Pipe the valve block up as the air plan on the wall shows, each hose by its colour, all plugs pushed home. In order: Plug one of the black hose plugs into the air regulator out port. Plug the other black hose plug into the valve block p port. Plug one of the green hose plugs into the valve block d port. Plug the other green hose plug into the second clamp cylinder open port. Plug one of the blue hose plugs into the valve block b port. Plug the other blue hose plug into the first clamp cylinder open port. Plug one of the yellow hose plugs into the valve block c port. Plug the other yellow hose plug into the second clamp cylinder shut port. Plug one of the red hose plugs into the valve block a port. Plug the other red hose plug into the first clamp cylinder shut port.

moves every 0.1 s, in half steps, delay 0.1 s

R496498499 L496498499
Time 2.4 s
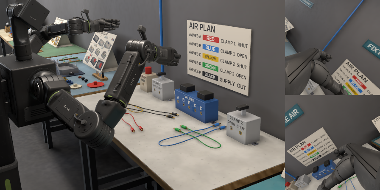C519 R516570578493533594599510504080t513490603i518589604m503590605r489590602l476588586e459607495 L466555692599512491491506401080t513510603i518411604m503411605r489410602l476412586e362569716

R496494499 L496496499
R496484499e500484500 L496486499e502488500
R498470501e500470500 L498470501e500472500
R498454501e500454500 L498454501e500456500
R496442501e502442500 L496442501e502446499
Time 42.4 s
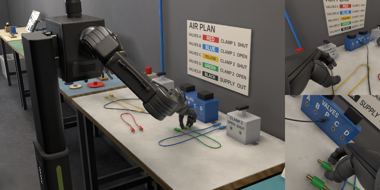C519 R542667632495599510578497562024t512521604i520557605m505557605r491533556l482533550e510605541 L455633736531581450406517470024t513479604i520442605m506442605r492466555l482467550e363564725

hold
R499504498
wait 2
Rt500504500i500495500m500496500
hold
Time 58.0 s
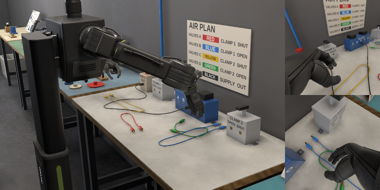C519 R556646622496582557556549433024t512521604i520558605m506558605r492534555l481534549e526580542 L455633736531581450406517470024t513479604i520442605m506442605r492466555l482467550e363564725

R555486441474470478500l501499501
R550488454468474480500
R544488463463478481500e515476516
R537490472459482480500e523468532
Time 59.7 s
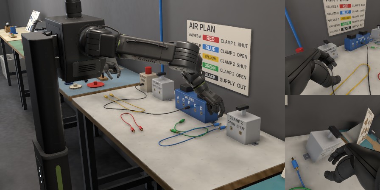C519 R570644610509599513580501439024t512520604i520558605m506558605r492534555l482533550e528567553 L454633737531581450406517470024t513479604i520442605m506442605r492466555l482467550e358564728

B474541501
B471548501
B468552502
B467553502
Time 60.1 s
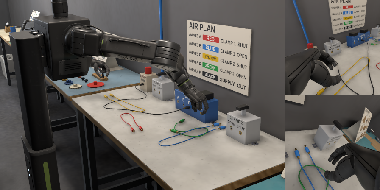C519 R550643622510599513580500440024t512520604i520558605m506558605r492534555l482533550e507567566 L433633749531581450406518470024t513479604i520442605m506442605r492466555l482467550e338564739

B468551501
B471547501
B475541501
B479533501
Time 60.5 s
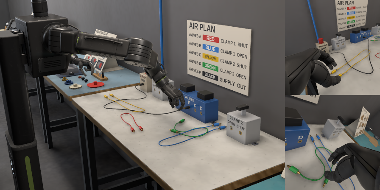C519 R528643636510599513580500440024t512520604i520558605m506558605r492534555l482533550e487567579 L410633762532580450407518469024t513479604i520442605m506442605r492466555l482467550e317564752

B485523501
B493512500
hold
hold
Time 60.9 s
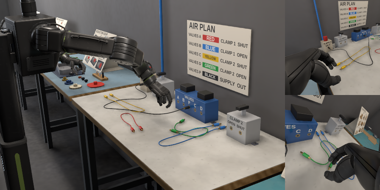C519 R519642641510599513580500440024t512520604i520558605m506558605r492534555l482533550e480567582 L401633767532580450407518469024t513479604i520442605m506442605r492466555l482467550e310564756

hold
hold
hold
hold
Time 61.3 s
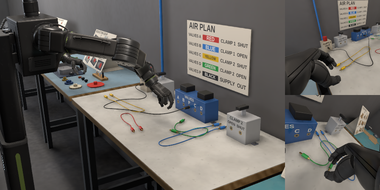C519 R520643641509599513580500440024t512520604i520558605m506558605r492534555l482533550e480567583 L402633767531581450406517469024t513479604i520442605m506442605r492466555l482467550e310564755

hold
hold
hold
hold
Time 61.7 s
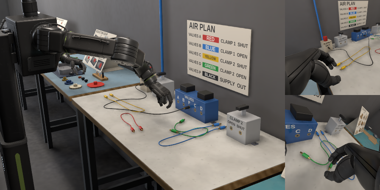C519 R520643641509599513580500440024t512520604i520558605m506558605r492534555l482533550e480567583 L402633767532581450406517469024t513479604i520442605m506442605r492466555l482467550e310564755

hold
R504498501
R534504514e510486535
R567510528e516480563
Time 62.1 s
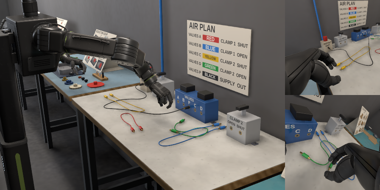C519 R520643641509599513580500440024t512520604i520558605m506558605r492534555l482533550e481567584 L402633767532581450406517469024t513479604i520442605m506442605r492466555l482467550e310564755

R580526535e515490577
R575542532e509514576
R556564525e499542566
R538576515e494558558
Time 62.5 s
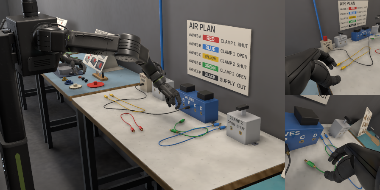C519 R533648647509599513580501440024t512520604i520558605m506558605r492534555l482533550e483568596 L402633767531581450406517469024t513479604i520442605m506442605r492466555l482467550e310564755

R519562507e491550537
hold
hold
R499504498
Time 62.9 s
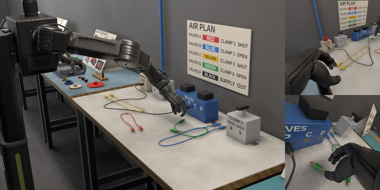C519 R536657648509599513580501440024t512520604i520558605m506558605r492534555l482533550e482574601 L402633767532581450407517469024t513479604i520442605m506442605r492466555l482467550e310563755

hold
hold
R507518504500502500500
R514538510
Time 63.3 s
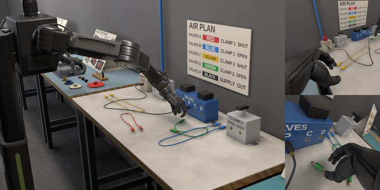C519 R536658648509599513580500440024t512520604i520558605m506558605r492534555l482533550e481574601 L402633767532581450406517469024t513479604i520442605m506442605r492466555l482467550e310563755

R514546511500502498500
R509544506
R503534503
R500524498
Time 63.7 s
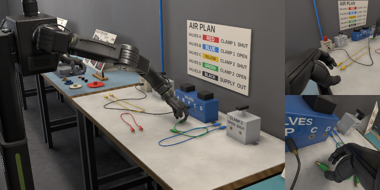C519 R539665650510599513579500439024t512520604i520558605m506558605r492534555l482533550e480580607 L402633767531581450406517469024t513479604i520442605m506442605r492466555l482467550e310563755

R499514498
hold
hold
hold
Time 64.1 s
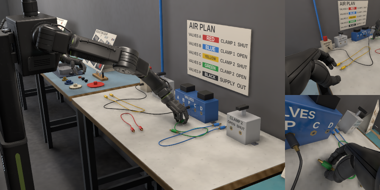C519 R539667650510599513579499439024t512520604i520558605m506558605r492534555l482533550e479581608 L402633767532581450406517469024t513479604i520442605m506442605r492466555l482467550e310563755

Rt500504500i500496500m500496500
hold
Rt500504500i500496500
Rt500503500i500496500m500496500
Rt500503500i500496500
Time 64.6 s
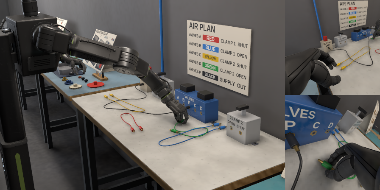C519 R539667650510599513579499439016t512525604i520553605m506554605r492534555l482533550e479582608 L402633767532581450406517469024t513479604i520442605m506442605r492466555l482467550e310563755

Rt500503500i500495500m500496501
Rt500504500i500495500m500496501
Rt500499500i500501500m500496501
R499502498i500501500m500495500
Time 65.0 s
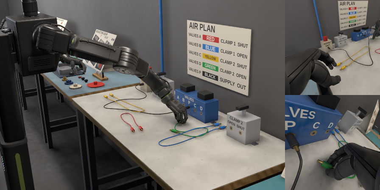C519 R539667650510599513579499439010t512526605i520549606m506550605r492534555l482533550e479581608 L402633767532581450406517469024t513479604i520442605m506442605r492466555l482467550e310563755

Rm500497500
Rt501507498i499495499m499499499
Rt501513497i499493498m499498499r500500498l500500498
Rt501516496i499492498m499496498
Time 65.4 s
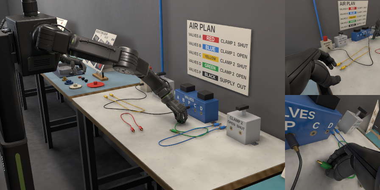C519 R539667650510599513579499439009t513527604i520549605m505548605r492534555l482533550e479582608 L402633767532581450406517469024t513479604i520442605m506442605r492466555l482467550e310564755

Rt501514496m500495498r500500497l501500498
R499492496503502503500t501512496i498492497l501500498
R497476493511504505500r500500498
R496462491519508508500r500500498l500500498
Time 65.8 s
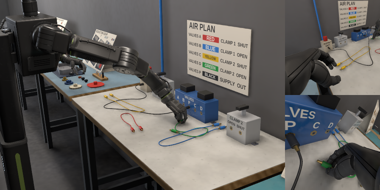C519 R539667650510599514579501439007t512528604i520549606m505548605r492534552l483533547e479581606 L402633767532581450407517469024t513479604i520442605m506442605r492466555l482467550e310564755

R493458486528512513500e512466447
R488462483534516514500r500500498l500500498
R486466480538518515500
R482470479538520513500
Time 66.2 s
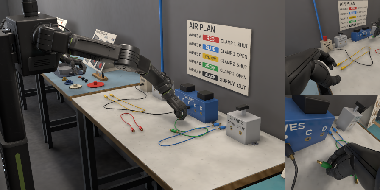C519 R537661649505596528574515435007t512528604i520548605m506548605r492533550l482533545e481576596 L402633767532581450406517469024t513479604i520442605m506442605r492466555l482467550e310564755

R479470477538522513500r500501498l500501499
R471472473536526513500
R466474469534530512500
R459476466530534513500
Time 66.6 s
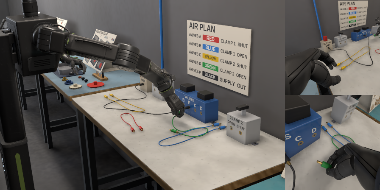C519 R534656646504588547563535431007t512528604i520548605m506548605r492534548l482534544e480573584 L402633767532581450406517469024t513479604i520442605m506442605r492466555l482467550e310564755

R453480462523536514500
R448482461517538516500r499501499l500501499e484486445
R442486458512540517500e485486451
R440488457512542517500e482490453
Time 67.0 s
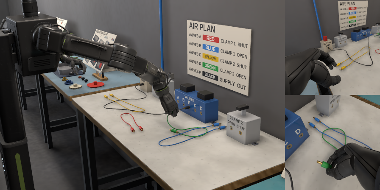C519 R526652640508581557545548425007t512528604i520548605m506548605r492535547l482535543e477571574 L402633767532581450406517469024t513479604i520442605m506442605r492466555l482467550e310564755

R436492456510542517500e480490452
R434496456510542519500
R433498453509540521500
R433498453511538523500
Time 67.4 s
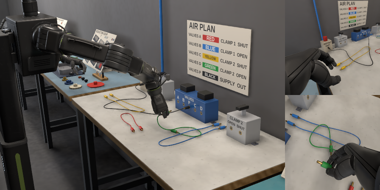C519 R516651634515579560521557420007t512528604i520548605m506548605r491535547l482535543e473570566 L402633767532581450406517469024t513479604i520442605m506442605r492466555l482467550e310564755

R433500451514534528500
R437500452516526528500
R447500453520520529500
R465498459519514525500
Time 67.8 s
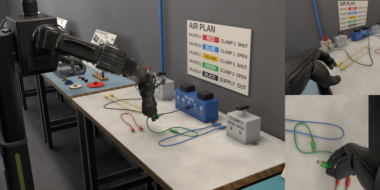C519 R505650626515576563497564424007t512528604i520548605m506548605r491535547l482535543e467569557 L402633767532581450406517469024t513479604i520442605m506442605r492466555l482467550e310564755

R485498468516508518500
R501498480512504511500
R505498489t502508498i499495498m499497499r500501500
hold
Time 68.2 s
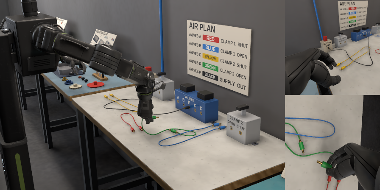C519 R503650621511571569487570430007t512528604i520548605m506548605r491535547l482535543e464568553 L402633767532581450406517469024t513479604i520442605m506442605r492466555l482467550e310563756

hold
hold
hold
hold
R496500499
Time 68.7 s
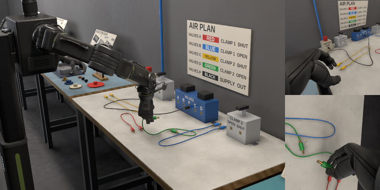C519 R503650621511571570486570430008t512528604i520549605m505548605r491536547l482535543e464568553 L402633767532581450406517469024t513479604i520442605m506442605r492466555l482467550e310563755

hold
hold
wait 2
B500494506
B500483517
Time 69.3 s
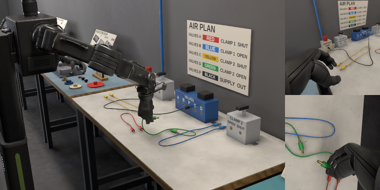C519 R503650622510571570487570430008t512528604i520549605m505548605r491536547l482535543e465568552 L401633767532581450407517469024t513479604i520442605m506442605r492466555l482467550e310563754

B499471530
B499461540
R502502490 B500452549
B501445556
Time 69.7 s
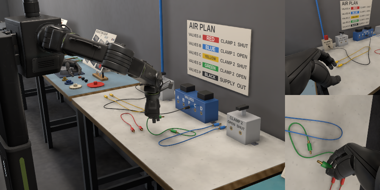C519 R512650623502571570495570429008t512528604i520549605m505548605r491536547l482535543e482568550 L394633755537581454411517458024t513479604i520442605m506442605r492466555l482467550e305563733

B501440561
B501438563
B501440562
B501443558
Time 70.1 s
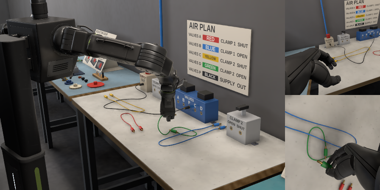C519 R527650628489571570508570430008t512528604i520549605m505548605r491536547l482535543e511568551 L386633736545581462420517442024t513479604i520442605m506442605r492466555l482467550e302564697

B501448553
Rt500509497i499494498 B500456545
B500466535
B500477524
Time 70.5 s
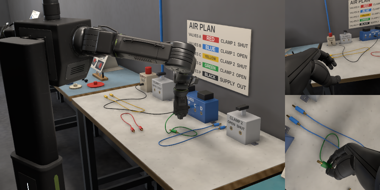C519 R537650633479571567518571431008t511528604i520549605m505548605r491536547l482535543e532568555 L383632720550581469429517432024t513479604i520442605m506442605r492466555l482467550e305564671

B500489512
hold
hold
hold
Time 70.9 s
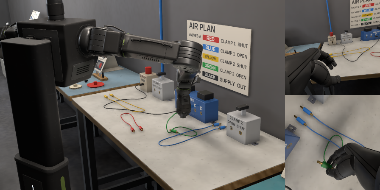C519 R538650635478571567520570432008t511528604i520548605m505548605r491536547l482535543e535568556 L382633719551581470431517430024t513479604i520442605m506442605r492466555l482467550e305564667

hold
hold
hold
hold
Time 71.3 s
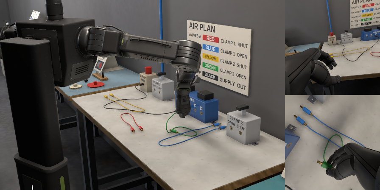C519 R538650634478571567519570432008t511528604i520548605m505548605r491536547l482535543e535568556 L382633718551581470431517430024t513479604i520442605m506442605r492466555l482467550e305563667

hold
R508514510
R518532521500498500500
R526546529
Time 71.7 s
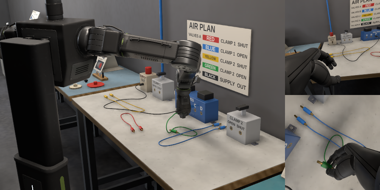C519 R539652636478571567520570432008t511528604i520548605m505548605r491536547l482535543e535569558 L382633718551581470431517430024t513479604i520442605m506442605r492466555l482467550e305563667

R528548529500498500500
R522532522t502511497i499493498m500496498
R510516511t502512496m500495497
R502504500500500498500i499492497
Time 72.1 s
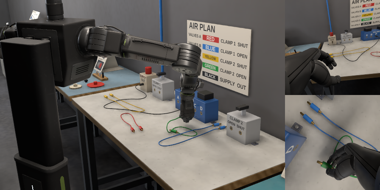C519 R543659640477571567520570432007t511528604i520548606m505548605r491536547l482535543e535572564 L382633719551581470431517430024t513479604i520442605m506442605r492466555l482467550e305563667

hold
Rt503513496m500495498
Ri498493498
R511498505500504498500
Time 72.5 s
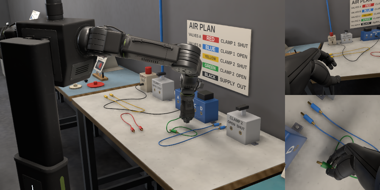C519 R543659640477571567520570432007t512528604i520548605m505548605r491536547l482535543e535572564 L382633718551581470431517430024t513479604i520442605m506442605r492466555l482467550e305563667

R528498511501510496500
R541496516499512494500
R545496519499512494500
R543498518
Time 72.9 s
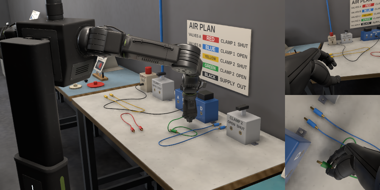C519 R549658643483572567518570431007t512528604i520548606m505548605r491536547l482535543e536573567 L382633719551581470431517430024t513479604i520442605m506442605r492466555l482467550e305563667

R537498517500506498500
R530498513
R524498510
R520498509
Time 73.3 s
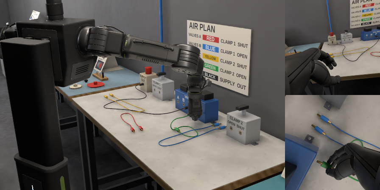C519 R554658645485572568517570430007t512528604i520548606m505548605r491536547l482535543e536574570 L382633719551581470431517430024t513479604i520442605m506442605r492466555l482467550e305563667

R518498510
R518498510
R520496511
R520496513
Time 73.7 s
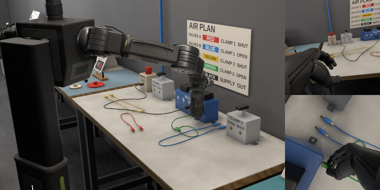C519 R556658646484572568517569430007t510528604i519549606m505548605r491536547l482535543e536575572 L382633718551581470431518430024t513479604i520442605m506442605r492466555l482467550e305563667

R520498513
hold
hold
hold
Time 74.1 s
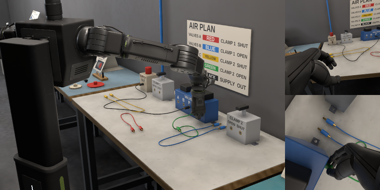C519 R558658648484572568517569430007t510529604i520549606m505549605r491536547l482535543e535575574 L382633719551581470431517430024t513479604i520442605m506442605r492466555l482467550e305563667

hold
hold
Ri499492497m500492497
Rt504514495i499491496m500491496
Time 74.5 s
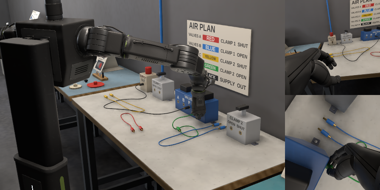C519 R558658648485572568517569430007t510529604i520549606m505549605r491536547l482535543e536575574 L382633718551581470431518430024t513479604i520442605m506442605r492466555l482467550e305563667

R510498502t505516495i498490496
R513498505t505516494
R517496508m500490495
R520496511
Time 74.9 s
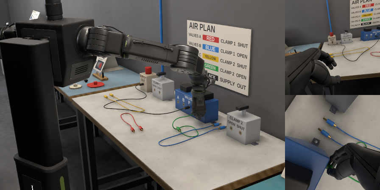C519 R558658648484572567517569430007t509530604i519549606m505549605r491536547l482535543e535575574 L382633718551581470431518430024t513479604i520442605m506442605r492466555l482467550e305563667

hold
Rt505516494m500490496
hold
hold
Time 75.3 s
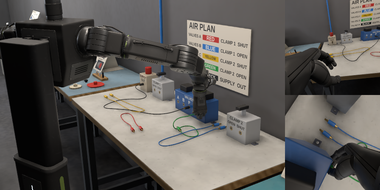C519 R559658648484572567517569430007t509530603i519549606m505550605r491536547l482535543e535575575 L382633718551581470431518430024t513479604i520442605m506442605r492466555l482467550e305563667

hold
Rt503508498i500495498m500495498
Rt500499500i500499500m500499500
Ri500501500m500501500
Rt500498500i499501500m500501500
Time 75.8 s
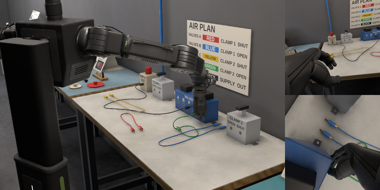C519 R560658648485572568517569430009t509529604i520550606m504552606r491536547l482535543e535575575 L382633718551581470431518430024t513479604i520442605m506442605r492466555l482467550e305563667

Rt501498500i499502500m500500499
Rt501497500i500503500m500501499
Rt502495500i500505499m500503499r500500501l500499503
Rt502497501m501502499r500498505
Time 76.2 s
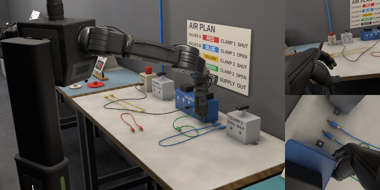C519 R561658649485572568517570430015t509526604i519553606m505555606r491536547l482535543e536575575 L382633719551581470431517430024t513479604i520442605m506442605r492466555l482467550e305563667

Rt502498501i501502500r500499504l500499505
R500500498t502499501i501500500l500500503
R497502497500496500500m500499500r500500502l500500502
R489502493502490500500l500500501
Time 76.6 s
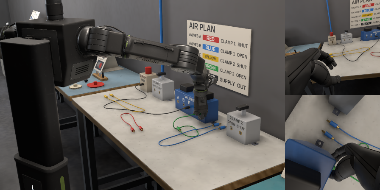C519 R561658649485572568517570430020t512523605i520556605m505556605r491535552l481534548e535575575 L382633719551581470431517430024t513479604i520442605m506442605r492466555l482467550e305564667

R484502490501486502500r500500502l501500501
R480500489501484502500r500500502
R483500492501486502500l501500501
hold
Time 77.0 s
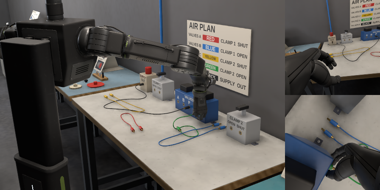C519 R558658648479571567522570432020t512523605i520555605m505555605r491534554l482534549e535575573 L382633718551581470431517430024t513479604i520442605m506442605r492466555l482467550e305564667

Rr500500501
Rl500499501
Rr500499501
hold
Rt500504500i500497500m500498500
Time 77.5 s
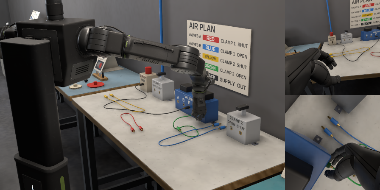C519 R557658648477571567523571433019t512523605i520555605m505555605r491534556l482533550e535575573 L382633719551581470431517430024t513479604i520442605m506442605r492466555l482467550e305564667

Rt500506500i500495500m500495500
Rt500506500i500495500
Rt500506500i500495500m500495500
Ri500499500m500495500
Rt500500499m500495500
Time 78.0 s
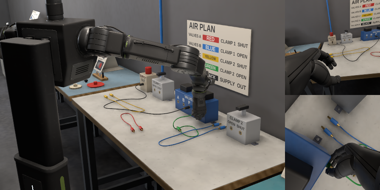C519 R557658648477571567523571433009t512529605i520552606m505549606r491533556l482533550e535575573 L382633718551581470431517430024t513479604i520442605m506442605r492466555l482467550e305564667

Rt501505498i499496499m500499499
Rt501511497i499493498m500497498r500500499l500500499
Rt502516495i498491497m499494497r500500497l501500498
R499498498t502517495i498491497
Rr500500497l501500498
R502498499t502513496i499492498l501500498e502494509
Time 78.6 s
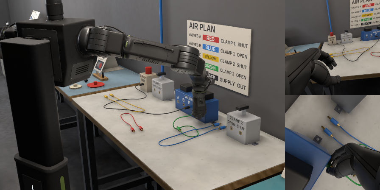C519 R557658648477571567523571433006t511531605i520551606m505549605r492533553l483533548e535575573 L382633719551581470431517430024t513479604i520442605m506442605r492466555l482467550e305563667

R504498501t502511496i499493498m500496498r500500498
R507498504r500500498l500500498
R509498504t503512496i499492498m500495498r500500498l500500498
Rt503513495i499491497m500494497r500500498
